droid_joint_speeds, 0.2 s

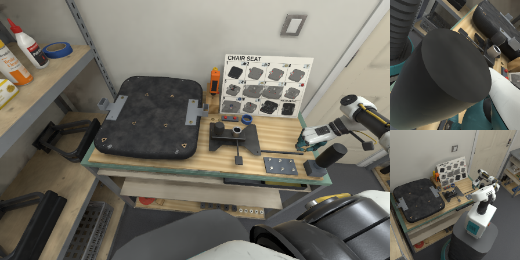R joints -8 75 62 119 -82 -105, 267 -602 68, 1 2 -100, 36 93 2, 4, tips 17 32 107, 18 59 108, 6 44 68, -10 42 60, -22 40 54. Torso joints 381. Base. Head -20 50. Camera 71 -33 677, 59 -22 -78, -34 -94 0

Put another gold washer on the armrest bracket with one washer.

[0.16, 0.20, 0.21, 0.03, -0.03, 0.38, 1.00, 0.000, 0.000, 0.000, 0.000, 0.000, 0.000, 0.000, 0.000, 0.000, 0.000, 0.000, 0.000, 0.000, 0.000, 0.000, 0.000, 0.000, 0.000, 0.00, 0.00, 0.00]
